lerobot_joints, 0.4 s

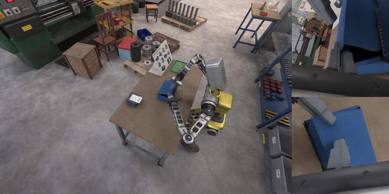R joints 120 20 -94 102 102 -66 -4, 427 53 155, 32 37 -87, 94 -8 32, 0. L joints 87 78 -91 134 81 -12 -67, 425 114 121, 56 -80 -23, -36 2 -93, 5. Torso joints 231. Base. Camera 279 917 1081, 27 -54 -79, -88 -47 2
{"right_j1.pos": 119.9, "right_j2.pos": 20.0, "right_j3.pos": -94.1, "right_j4.pos": 102.4, "right_j5.pos": 101.7, "right_j6.pos": -65.9, "right_j7.pos": -4.0, "right_grip.pos": 0, "left_j1.pos": 87.5, "left_j2.pos": 77.7, "left_j3.pos": -90.7, "left_j4.pos": 134.0, "left_j5.pos": 81.1, "left_j6.pos": -11.7, "left_j7.pos": -66.8, "left_grip.pos": 4, "t1.pos": 231.3, "forward.pos": 0.0, "left.pos": 0.0, "turn_left.pos": 0.0}

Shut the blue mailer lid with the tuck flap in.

{"right_j1.pos": 117.5, "right_j2.pos": 19.6, "right_j3.pos": -95.7, "right_j4.pos": 101.9, "right_j5.pos": 99.0, "right_j6.pos": -64.1, "right_j7.pos": -4.2, "right_grip.pos": 0, "left_j1.pos": 87.4, "left_j2.pos": 77.6, "left_j3.pos": -90.9, "left_j4.pos": 133.9, "left_j5.pos": 81.6, "left_j6.pos": -11.6, "left_j7.pos": -67.1, "left_grip.pos": 0, "t1.pos": 231.2, "forward.pos": -0.1, "left.pos": 0.0, "turn_left.pos": 0.0}
